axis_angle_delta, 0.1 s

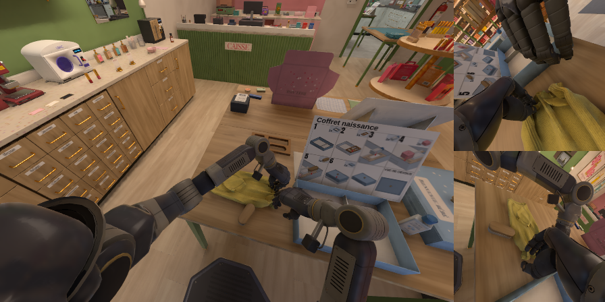R 352 -115 92, 6 6 -100, 65 75 9, 22, tips 15 28 124, 21 66 125, 4 65 126, -13 66 122, -27 68 110. L 478 -103 26, 0 0 -100, 10 99 0, 0, tips 16 -38 125, 21 -50 126, 6 -47 126, -12 -47 121, -28 -49 109. Base. Head 14 48. Camera 110 19 619, 65 17 -74, 25 -97 0

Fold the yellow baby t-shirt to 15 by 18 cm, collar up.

right gripper: 2.2; thumb: 0.0 -0.1 0.0; index: 0.0 0.1 0.0; middle: 0.0 0.1 0.0; ring: 0.0 0.0 0.0; little: 0.0 0.0 0.0
left position: 0.9 0.0 0.3; rotation: 0.04 -0.21 0.98 0.1; thumb: 0.5 -4.0 -2.2; index: -0.3 2.2 -1.1; middle: -0.1 1.0 -0.6; ring: 0.0 -0.1 0.0; little: 0.0 -0.1 0.0
base: 0.0 0.0 0.0
